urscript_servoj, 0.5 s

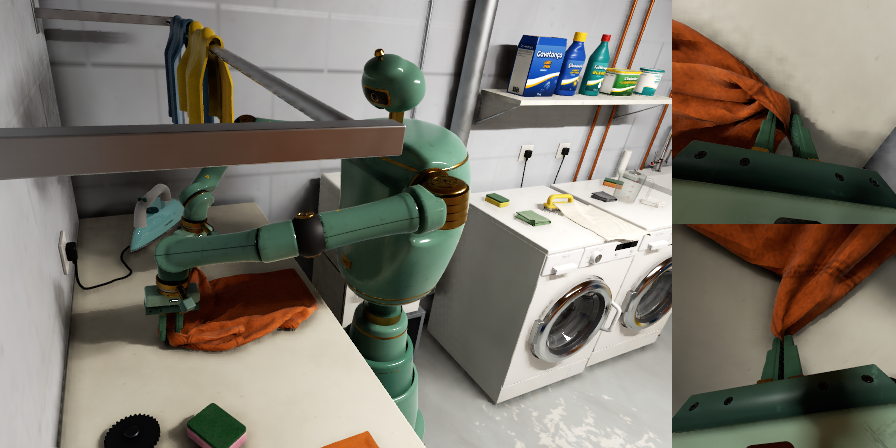R joints 100 28 -123 82 -105 66 -95, 552 -193 925, 13 0 -99, 75 65 10, 3. L joints 85 -2 -103 27 -111 83 97, 639 89 926, 11 0 -99, 99 1 11, 21. Torso joints 380. Base. Camera 686 967 1638, -41 -80 -44, -91 41 9
servoj([1.7419, 0.4938, -2.1406, 1.4278, -1.8386, 1.1474, -1.6603]) # right
rq_move(248) # right
servoj([1.4887, -0.0349, -1.7907, 0.4767, -1.9358, 1.4506, 1.6958]) # left
rq_move(206) # left
set_torso([0.380])
set_base([0.000, 0.000, 0.0000])

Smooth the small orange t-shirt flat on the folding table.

rq_move(252) # right
servoj([1.5278, 0.0330, -1.7926, 0.6288, -1.9686, 1.4006, 1.8095]) # left
rq_move(180) # left
set_base([0.000, 0.000, 0.0001])
